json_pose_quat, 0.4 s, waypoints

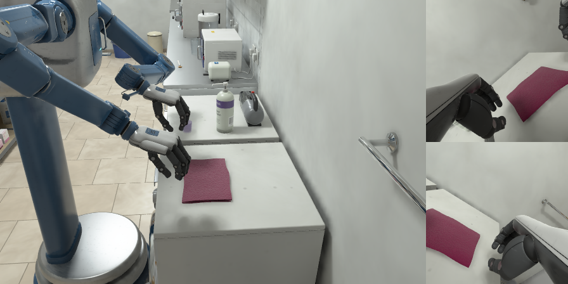R 471 -469 155, 27 -1 -96, 95 -14 27, 24, tips 21 44 176, 30 89 178, 5 89 178, -18 90 173, -39 93 155. L 475 -128 157, 26 -2 -97, -96 14 -26, 25, tips 21 -43 176, 30 -89 178, 6 -89 178, -18 -90 172, -39 -93 155. Camera 511 -1548 828, 7 88 -47, 100 -8 0
{"right": {"position": [0.471, -0.469, 0.155], "rotation": [0.094, 0.748, 0.649, 0.098], "gripper": 0.024, "thumb": [0.021, 0.044, 0.176], "index": [0.030, 0.089, 0.178], "middle": [0.005, 0.089, 0.178], "ring": [-0.018, 0.090, 0.173], "little": [-0.039, 0.093, 0.155]}, "left": {"position": [0.475, -0.128, 0.157], "rotation": [0.093, -0.648, 0.750, -0.092], "gripper": 0.025, "thumb": [0.021, -0.043, 0.176], "index": [0.030, -0.089, 0.178], "middle": [0.006, -0.089, 0.178], "ring": [-0.018, -0.090, 0.172], "little": [-0.039, -0.093, 0.155]}}

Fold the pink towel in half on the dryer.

{"done": true}
